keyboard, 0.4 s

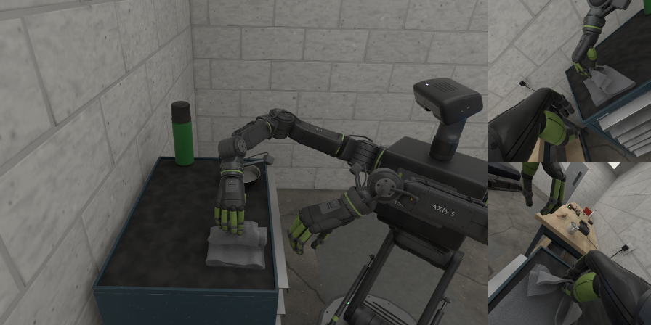R -7 582 663, 1 98 -20, 0 -20 -98, 0, tips 17 38 124, 22 53 126, 7 51 126, -13 47 122, -28 49 109. L 156 531 561, -17 99 0, 99 17 0, 26, tips 15 -26 124, 21 -67 125, 4 -68 126, -13 -68 122, -28 -70 109. Camera 673, 1 49 87, 100 -2 0

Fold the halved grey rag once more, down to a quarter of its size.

R> f33 s23
